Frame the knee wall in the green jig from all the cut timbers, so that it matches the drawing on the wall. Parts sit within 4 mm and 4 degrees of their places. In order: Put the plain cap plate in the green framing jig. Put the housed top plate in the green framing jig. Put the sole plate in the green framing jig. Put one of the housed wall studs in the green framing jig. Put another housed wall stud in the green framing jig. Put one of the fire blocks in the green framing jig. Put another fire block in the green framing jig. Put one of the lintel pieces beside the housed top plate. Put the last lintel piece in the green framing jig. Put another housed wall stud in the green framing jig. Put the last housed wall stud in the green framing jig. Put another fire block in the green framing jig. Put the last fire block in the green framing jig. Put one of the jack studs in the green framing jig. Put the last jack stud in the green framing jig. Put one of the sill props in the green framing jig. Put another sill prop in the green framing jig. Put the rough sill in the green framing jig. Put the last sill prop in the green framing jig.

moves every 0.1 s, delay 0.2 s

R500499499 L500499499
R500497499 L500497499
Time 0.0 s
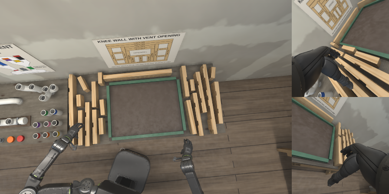C578 R570802219500600500532500595080t513490603i518589604m503589605r489590602l476588586e584772126 L378801245500600500468500405081t513510603i518411604m503410605r489410602l476412586e335751158

R500490499e500491500 L500490499e500491500
R500481499e500483500 L500481499e500483500
R500472499e500476501 L499472499e500477500
R500471499e500475501 L499471499e500476500
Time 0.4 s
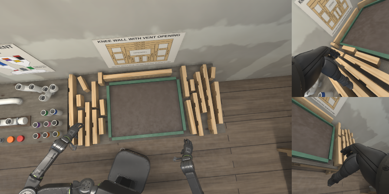C578 R570799219500600500532500595080t513490603i518589604m503589605r489590602l476588586e584770126 L379798245500600500468500405081t513510603i518411604m503410605r489410602l476412586e335749158

R500474499e500476501 L500474499e500477500
R500477499e500478500 L500477499e500478501
R500481499e500479499 L500481499e500478501
Re500484499 Le499482501
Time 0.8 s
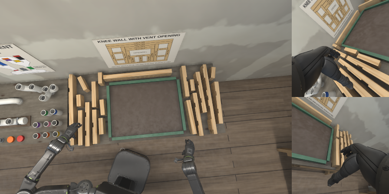C578 R570790219500600500532500595080t513490603i518589604m503589605r489590602l476588586e584761126 L378789245500600500468500405081t513510603i518411604m503410605r489410602l476412586e335741158

hold
hold
hold
hold
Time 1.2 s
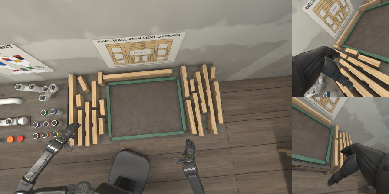C578 R570787219500600500532500595080t513490603i518589604m503589605r489590602l476588586e584757126 L378786245500600500468500405081t513510603i518411604m503410605r489410602l476412586e334736158

B502501502
B509505508
B518511516
R498500503 B528518525
B536523532
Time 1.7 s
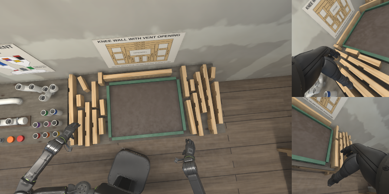C578 R569787221500600500531500595080t513490603i518589604m503589605r489590602l476588586e584757129 L377786245500600500469500405081t513510603i518411604m503410605r489410602l476412586e334736159

B543527539
B548531544
B552534547
B554536549
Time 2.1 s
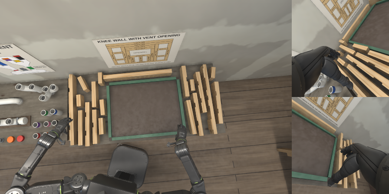C578 R551787255500600500520500598080t513490603i518589604m503589605r489590602l476588586e575757170 L358786257500600500480500402081t513510603i518411604m503410605r489410602l476412586e324736166

B554536550
B553535549
B550533546
B546529542
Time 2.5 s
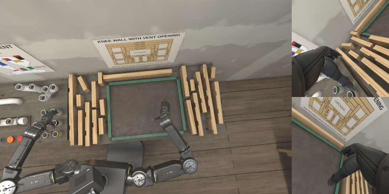C578 R522787296500600500505500600080t513490603i518589604m503589605r489590602l476588586e559757215 L331787269500600500495500400081t513510603i518411604m503410605r489410602l476412586e311736174

B540525536
B532521529
B524515521
B515509513
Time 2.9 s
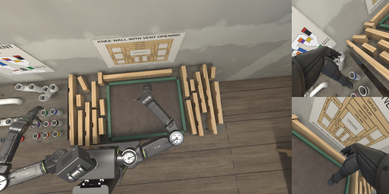C578 R494787325500600500493500600080t513490603i518589604m503589605r489590602l476588586e543757247 L308787276500600500507500400081t513510603i518411604m503410605r489410602l476412586e300736178

hold
hold
hold
hold
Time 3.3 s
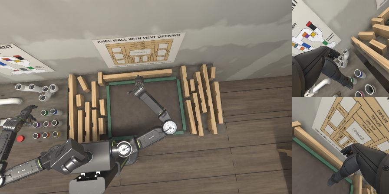C578 R486787333500600500490500599080t513490603i518589604m503589605r489590602l476588586e539757253 L301787277501600500510500401081t513510603i518411604m503410605r489410602l476412586e298736178

hold
hold
hold
hold
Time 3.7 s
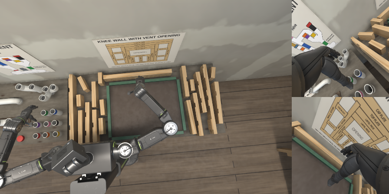C578 R487787332500600500490500600080t513490603i518589604m503589605r489590602l476588586e539757253 L302787277500600500510500401081t513510603i518411604m503410605r489410602l476412586e298736179

hold
hold
hold
hold
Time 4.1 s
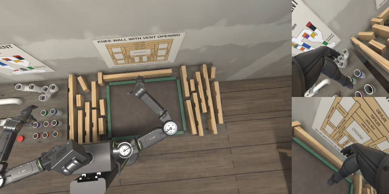C578 R487787332500600500490500600080t513490603i518589604m503589605r489590602l476588586e539757253 L302786276500600500510500401081t513510603i518411604m503410605r489410602l476412586e298736179

hold
R499499498500500501500
R495500499499500504500
R486502499498500510500
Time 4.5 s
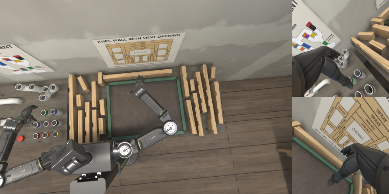C578 R487787332500600500490500600080t513490603i518589604m503589605r489590602l476588586e539757253 L302786277500600500510500401081t513510603i518411604m503410605r489410602l476412586e298736179

R475503499497501518500
R464501499495502527500
R455497498492503536500
R448491499489506545500
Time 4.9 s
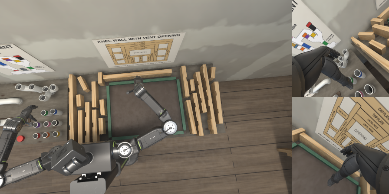C578 R478788332482598496491502600080t513490603i518589604m503589605r489590602l476588586e538758254 L302786277500600500510500401081t513510603i518411604m503410605r489410602l476412586e298736179

R445482501485510553500e497505506 Le500499500
R446471506481514561500e496506507
R453460514476520567500e496508507
R467452525471525573500e496511507
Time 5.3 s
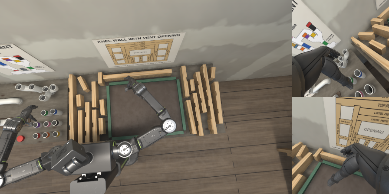C578 R461784332437576487495512599080t513490603i518589604m503589605r489590602l476588586e537760256 L302786277500600500510500401081t513510603i518411604m503410605r489410602l476412586e298736179

R487450538466531577500e494513509
R511455553461536581500e495515507
R538471564456541583500
R564497571451547584500
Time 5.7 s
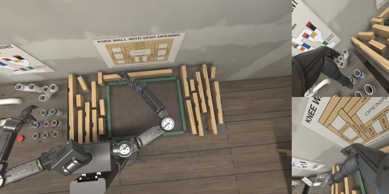C578 R448765342400497500499546589080t513490603i518589604m503589605r489590602l476588586e536763259 L302786276500600500510500401081t513510603i518411604m503410605r489410602l476412586e298736179

R584530569448552583500e494518506
R597566556446557581500
R599599534444561578500
R584610511446561580500
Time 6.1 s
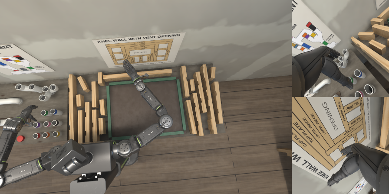C578 R477766371472440575470580552080t513490603i518589604m503589605r489590602l476588586e533770262 L302786277500600500510500401081t513510603i518411604m503410605r489410602l476412586e298736179

R555593497456555583500e487515513
R524567493469550583500e484513516
R502546493479546579500e483512517
R489536492483544574500e484510516
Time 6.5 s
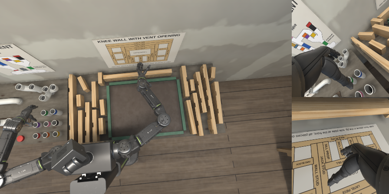C578 R501798374553499585433561543080t513490603i518589604m503589605r489590602l476588586e530775264 L302786277500600500510500401081t513510603i518411604m503410605r489410602l476412586e298736179

R482530491485543568500e485509514
R478525490485541561500e485509513
R476520490485538554500e486508511
R475516490486535547500e488507509
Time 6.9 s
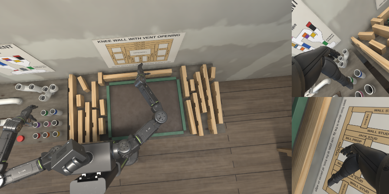C578 R497815370555574540437505578080t513490603i518589604m503589605r489590602l476588586e524780270 L302786277500600500510500401081t513510603i518411604m503410605r489410602l476412586e298736179

R476512491487531540500e489506508
R479508492488527534500e491506506
R482506493490522527500e492505506
R487504495492517520500
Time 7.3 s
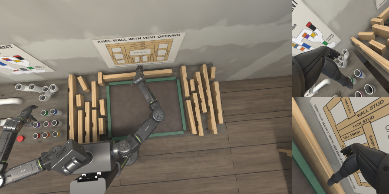C578 R487821366519598510473495596080t513490603i518589604m503590605r489590602l476588586e520782273 L302786277500600500510500401081t513510603i518411604m503410605r489410602l476412586e298736179

R491502496494511513500
hold
R499500498499502503500
hold
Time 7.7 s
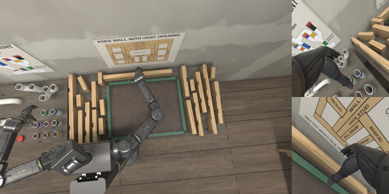C578 R483822365501600500489500599080t513490603i518589604m503590605r489590602l476588586e518783274 L302786277500600500510500401081t513510603i518411604m503410605r489410602l476412586e298736179

hold
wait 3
R501498499
hold
hold
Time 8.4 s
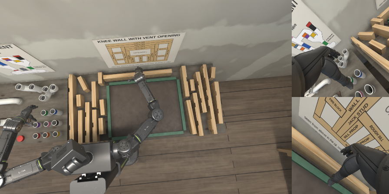C578 R483822364500600500490500599080t513490603i518589604m503590605r489590602l476588586e519783274 L302786277500600500510500401081t513510603i518411604m503410605r489410602l476412586e298736179

hold
R500501500m500499500
R499506508t500506501i500494501m500494500r500494500l500496502
R497513517t500511501i500489501m500488500r500488500l500491504
R497523525t500512501i500487501m500488500r500488500
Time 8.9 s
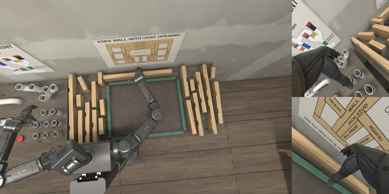C578 R483823365500600500490500599080t513491604i518587605m503587605r490588602l476587586e518783274 L302786276500600500510500401081t513510603i518411604m503410605r489410602l476412586e298736179

R497531527t500512500i500489500m500488500r500488500l500495502
R498536519t500504500i500499500m500499500r500494500l501495502
R499536510t500516500i500493500m500496500r500494500l501493502
R501529502t500504500i500497500m500496500r500497500
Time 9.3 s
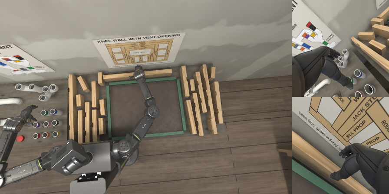C578 R482831373499600499489500599056t513505605i518573606m503574605r490574602l476579590e511785279 L302786277500600500510500401081t513510603i518411604m503410605r489410602l476412586e298736179

R501521500
R501511499t500506499i500496500m500497500
Rt500498500i500499500m500499500
hold
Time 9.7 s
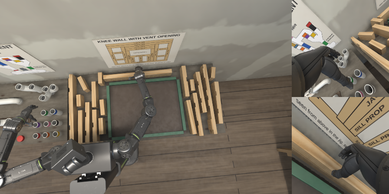C578 R482841375500600500490500599045t513512605i518569606m503570605r490570602l477572592e506789280 L302786276500600500510500401081t513510603i518411604m503410605r489410602l476412586e298736179

hold
hold
hold
R501502500
R501505500
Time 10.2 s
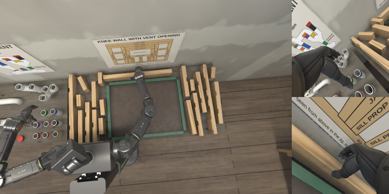C578 R481841375500600500490500599048t513509605i518569606m503570605r490570602l477572592e506790280 L302786276500600500510500401081t513510603i518411604m503410605r489410602l476412586e298736179

R500511500
R501516499500501499500
R501520499
R501521499
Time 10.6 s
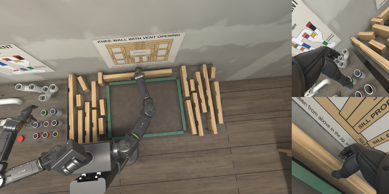C578 R481845375500600500490500599048t513509605i518569606m503570605r490570602l477572592e504791280 L302786277500600500510500401081t513510603i518411604m503410605r489410602l476412586e298736179

R500518498
R500513498
R500507499
hold
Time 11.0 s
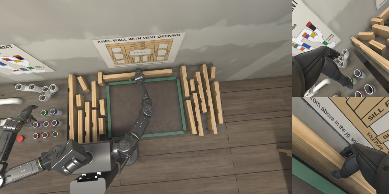C578 R482851375501600500490500600048t513509605i518569606m503570605r490570602l477572592e502793280 L302786277500600500510500401081t513510603i518411604m503410605r489410602l476412586e298736179

hold
hold
Rt500502500i500497500m500497500r500497500l500497500
Rt500504500i500495500m500495500r500495500l500495500
R501498499t500504500m500495500r500495500l499495500
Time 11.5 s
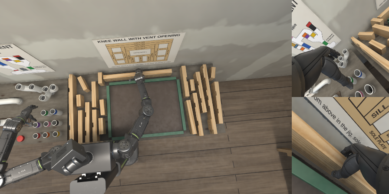C578 R481852375501600500490500600047t513509605i518568606m503569605r490570602l477571592e501793281 L302786277500600500510500401081t513510603i518411604m503410605r489410602l476412586e298736179

Rt500504500i500495500m500495500r500495500l499495500
Rt500504500i500499500m500499500r500495500l500495500
Rt500504500r500500499l500495500
Rt500505500m500501500r500501500l500495500
